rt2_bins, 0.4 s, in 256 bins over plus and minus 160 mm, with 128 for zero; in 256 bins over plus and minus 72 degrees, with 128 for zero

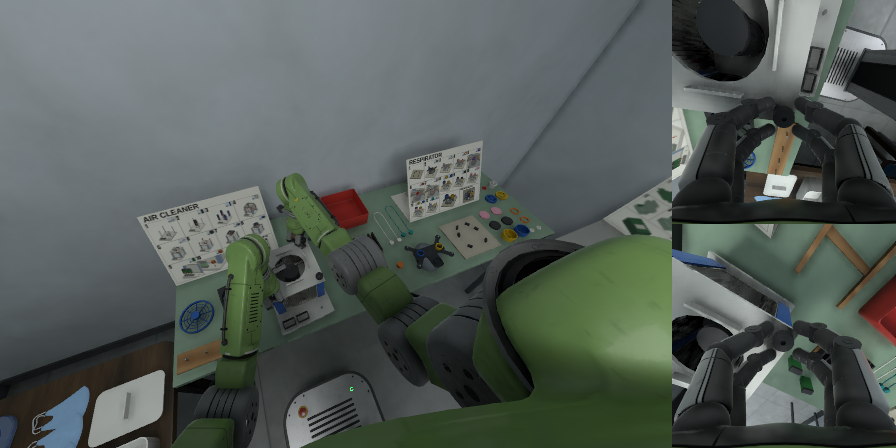R 606 -85 174, 0 0 -100, 61 -79 0, 19, tips 19 -18 147, 18 18 147, -18 18 146, -18 -18 147. L 433 64 174, 0 0 -100, -98 -20 0, 20, tips 19 18 147, 18 -18 147, -18 -18 147, -18 18 147. Base. Head -21 52. Camera 105 -27 887, 58 -22 -79, -35 -94 0

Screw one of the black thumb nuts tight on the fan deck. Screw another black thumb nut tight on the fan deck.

0 128 128 128 128 128 125 229 128 131 128 128 124 128 128 126 128 128 131 128 128 128 129 128 128 126 230 128 124 128 128 131 128 128 131 128 128 124 128 128 128 128 128 128
